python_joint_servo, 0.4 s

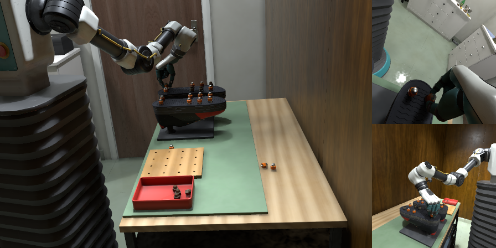R joints 45 15 61 49 -111 -90, 535 -262 970, 0 0 -100, -9 100 0, 5, tips 15 33 124, 16 60 126, 7 45 64, -10 42 56, -22 41 51. Torso joints 460. Base. Camera -950 -858 1439, 87 31 -38, 30 -95 -9
arm.servo_j([0.787, 0.259, 1.056, 0.860, -1.930, -1.573])
arm.gripper.move(0.005)
arm.move_thumb(0.015, 0.033, 0.124)
arm.move_index(0.016, 0.060, 0.126)
arm.move_middle(0.007, 0.045, 0.064)
arm.move_ring(-0.010, 0.042, 0.056)
arm.move_little(-0.022, 0.041, 0.051)
torso.move(0.460)
base.move(0.000, 0.000, 0.000)

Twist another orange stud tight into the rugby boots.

arm.servo_j([0.785, 0.257, 1.047, 0.855, -1.921, -1.581])
arm.gripper.move(0.000)
arm.move_thumb(0.016, 0.046, 0.120)
arm.move_index(0.018, 0.046, 0.121)
arm.move_middle(0.007, 0.046, 0.063)
arm.move_little(-0.021, 0.041, 0.052)
